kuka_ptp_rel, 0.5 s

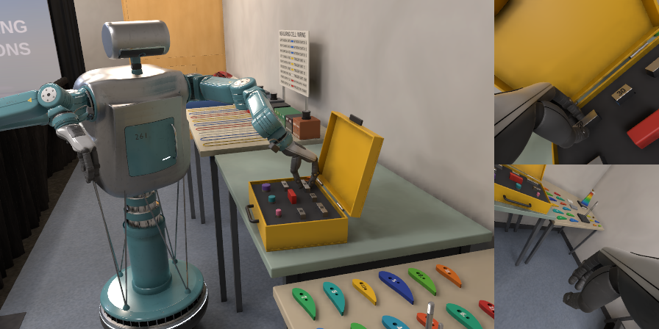R joints 97 90 -69 139 74 -77 51, 425 -337 982, 0 0 -100, 100 -1 0, 16, tips 15 31 125, 22 62 126, 4 62 125. L joints 104 6 -107 43 65 -83 99, 713 190 877, 3 1 -100, -54 -84 -2, 10, tips 16 -33 124, 21 -57 126, 4 -59 125. Torso joints 214. Base. Camera 1472 -705 1347, -71 62 -33, 67 74 -5

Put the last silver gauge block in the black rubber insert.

R: PTP_REL {A1 0.02, A2 0.05, A3 0.02, A4 0.03, A5 0.03, A6 0.00, A7 -0.01}
R: GRIP(15.7)
L: PTP_REL {A1 0.30, A2 0.13, A3 0.13, A4 0.21, A5 0.05, A6 -0.26, A7 -0.12}
L: GRIP(17.8)
L: SET_thumb({thumb_x -0.1, thumb_y 9.2, thumb_z 1.0})
L: SET_index({index_x 0.1, index_y -7.0, index_z 1.2})
L: SET_middle({middle_x -0.1, middle_y -5.1, middle_z 0.5})
